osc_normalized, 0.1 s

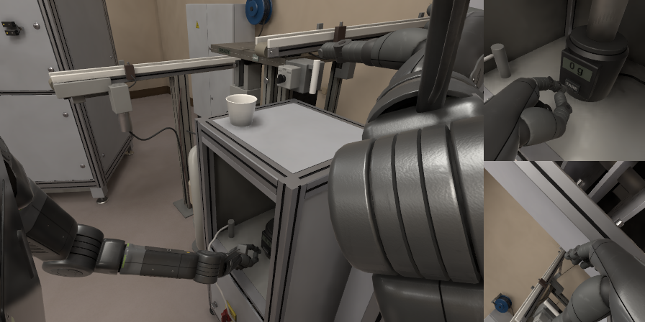R 460 -55 739, 46 89 7, 84 -46 28, 96, tips 15 -12 123, 21 106 124, 4 106 125, -13 107 122, -28 104 102. L 545 205 41, 51 -41 -76, -62 -78 0, 0, tips 33 -78 94, 28 -109 121, 5 -40 64, -10 -38 59, -22 -38 55. Camera 157 -206 760, 53 68 -50, 79 -61 2

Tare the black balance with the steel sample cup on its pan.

[-0.002, 0.001, 0.001, 0.000, 0.000, 0.000, -1.00, 0.000, 0.000, 0.000, 0.000, 0.000, 0.000, 0.000, 0.000, 0.000, 0.000, 0.000, 0.000, 0.000, 0.000, 0.000, -0.101, 0.041, 0.063, 0.007, -0.003, -0.002, 1.00, 0.000, 0.000, 0.000, 0.000, 0.000, 0.000, 0.000, 0.000, 0.000, 0.000, 0.000, 0.000, 0.000, 0.000, 0.000]
